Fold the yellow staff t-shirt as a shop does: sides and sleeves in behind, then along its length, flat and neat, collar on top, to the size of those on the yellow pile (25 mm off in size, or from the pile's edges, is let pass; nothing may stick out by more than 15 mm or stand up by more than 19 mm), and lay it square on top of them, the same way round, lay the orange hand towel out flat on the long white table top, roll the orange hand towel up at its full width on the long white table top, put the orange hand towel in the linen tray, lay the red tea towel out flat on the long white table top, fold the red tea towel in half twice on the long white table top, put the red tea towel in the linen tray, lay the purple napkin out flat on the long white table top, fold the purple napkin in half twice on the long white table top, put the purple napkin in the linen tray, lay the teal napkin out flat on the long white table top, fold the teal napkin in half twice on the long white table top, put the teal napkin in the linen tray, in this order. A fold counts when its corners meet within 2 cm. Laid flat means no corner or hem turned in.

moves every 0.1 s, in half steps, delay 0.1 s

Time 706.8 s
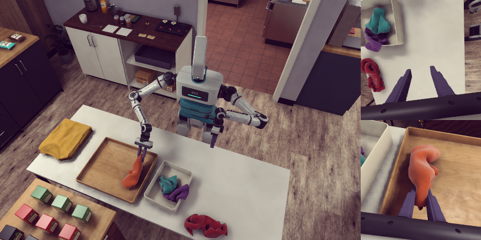C550 R425914490478580444407500537025e412851597 L559867496490596475535527590051e636827515

R492446484510500496500e500468474
R490444482510500496500e501466470
R488442482510502496500
R490442482510502496500
R490442482510500498500
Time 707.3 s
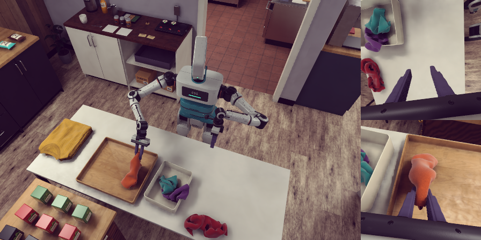C550 R423899486481586452407500537025e413843589 L559867496490596475535527590051e636827515

R490442484510500498500
R490444482510502496500
R490448478508502496500
R488452476508500498500
R486452476506500500500
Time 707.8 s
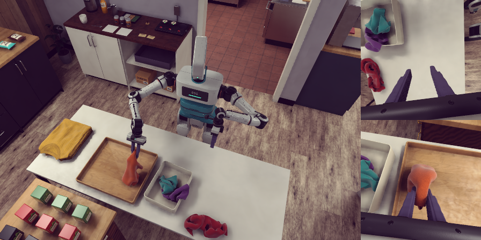C550 R420884481484591461407500537025e417835579 L559867496490596475535527590051e636827515

R488452476504500500500
R488452476506500498500
R488452476506502498500
R488454476506502498500
R488458478504500500500
